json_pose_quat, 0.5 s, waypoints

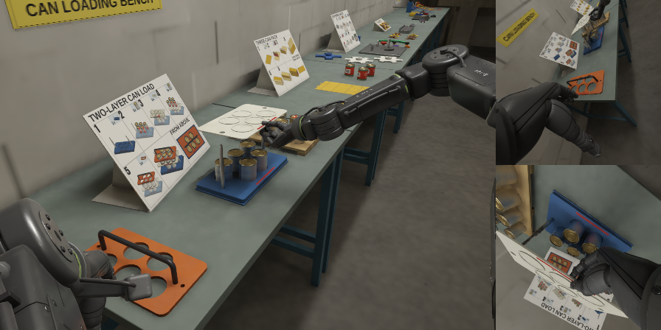R 650 -357 195, 96 -17 21, 22 6 -97, 0, tips 11 34 104, 21 44 105, 4 45 105, -8 36 47, -18 35 43. L 502 324 242, 0 0 -100, -67 74 0, 81, tips 13 10 103, 18 -89 104, 3 -90 105, -11 -90 102, -24 -88 86. Base. Camera 223 474 587, 44 -76 -49, -87 -50 -1
{"right": {"position": [0.650, -0.357, 0.195], "rotation": [0.527, -0.381, 0.502, -0.570], "gripper": 0.000, "thumb": [0.011, 0.034, 0.104], "index": [0.021, 0.044, 0.105], "middle": [0.004, 0.045, 0.105], "ring": [-0.008, 0.036, 0.047], "little": [-0.018, 0.035, 0.043]}, "left": {"position": [0.502, 0.324, 0.242], "rotation": [0.000, -0.358, 0.934, 0.000], "gripper": 0.081, "thumb": [0.013, 0.010, 0.103], "index": [0.018, -0.089, 0.104], "middle": [0.003, -0.090, 0.105], "ring": [-0.011, -0.090, 0.102], "little": [-0.024, -0.088, 0.086]}, "base": [0.000, 0.000, 0.000]}

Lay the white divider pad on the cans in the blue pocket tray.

{"right": {"position": [0.657, -0.358, 0.176], "rotation": [0.532, -0.381, 0.501, -0.566], "thumb": [0.011, 0.064, 0.087], "index": [0.018, 0.035, 0.101], "middle": [0.004, 0.030, 0.097], "ring": [-0.008, 0.036, 0.046]}, "left": {"position": [0.502, 0.325, 0.242], "rotation": [0.001, -0.363, 0.932, 0.000]}, "base": [0.000, 0.001, 0.000]}
